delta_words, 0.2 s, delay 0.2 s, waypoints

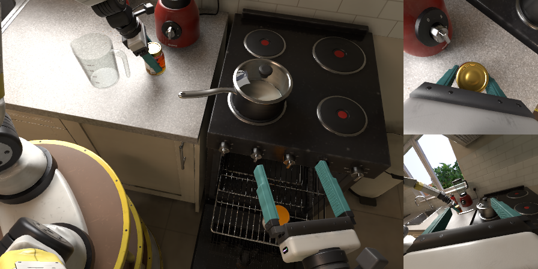R 168 482 216, -15 7 99, 98 14 14, 110. L -146 734 741, 38 92 8, 20 0 -98, 69. Camera 1434, 1 86 52, 100 -1 0

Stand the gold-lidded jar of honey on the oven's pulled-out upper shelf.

R right 0 tipaway 0 L up 48 near 20 cw 2 close 39
